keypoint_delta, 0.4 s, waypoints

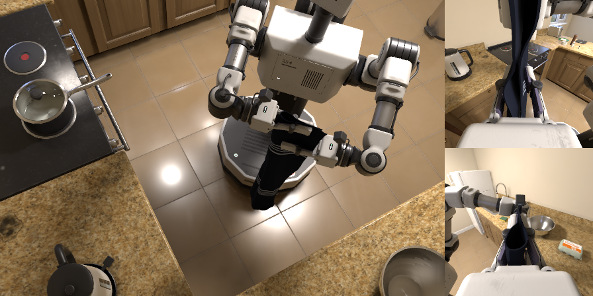R 278 913 483, 96 0 -30, -30 0 -96, 2. L 255 1005 491, -95 10 30, 30 0 95, 22. Camera 2317, 7 91 42, 100 -8 0

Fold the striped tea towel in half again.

R500500500499500496501500504 L500500500
